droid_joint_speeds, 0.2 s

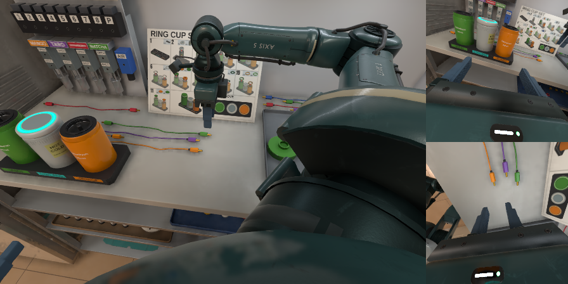R joints 91 80 -87 117 -88 94 4, 376 -365 143, 0 0 -100, 56 -83 0, 37. L joints 48 72 -81 129 -55 -12 -62, 433 129 128, 66 -73 -18, -74 -67 0, 105. Torso joints 403. Base. Head -48 46. Camera 84 -60 482, 47 -52 -72, -74 -67 0

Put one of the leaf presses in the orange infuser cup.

[-0.17, 0.87, -0.01, 0.21, -0.09, -0.16, -0.66, 0.67, 0.00, 0.00, 0.00, 0.00, -0.01, 0.00, 0.00, 0.04, 0.000, 0.000, 0.000, 0.00, 0.00, 0.00]
